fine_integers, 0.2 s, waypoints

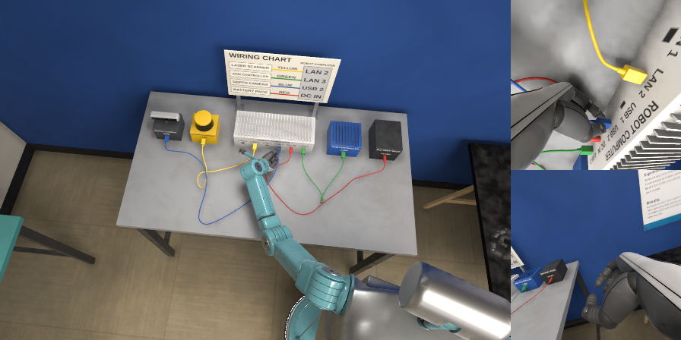R 449 -276 181, 15 85 -50, 99 -15 4, 8, tips 18 30 106, 18 64 108, 7 43 74. L 574 542 42, 96 -26 -10, 14 13 98, 0, tips 14 -39 124, 22 -58 127, 6 -45 63. Base. Camera -112 390 1434, 37 14 -92, 36 -93 1
44856,-27605,18069,-17204,-15090,-10269,820,1802,3019,10620,1763,6369,10773,657,4310,7397,57406,54171,4201,12958,11707,8480,0,1399,-3918,12372,2196,-5768,12724,620,-4537,6287,0,0,0

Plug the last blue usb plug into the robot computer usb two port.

44869,-27608,18067,-17205,-15090,-10268,862,1799,3026,10619,1751,6409,10765,656,4318,7416,57401,54304,4256,12943,11688,8532,12,1275,-3751,12375,1566,-5808,12686,618,-4509,6327,-4,11,1
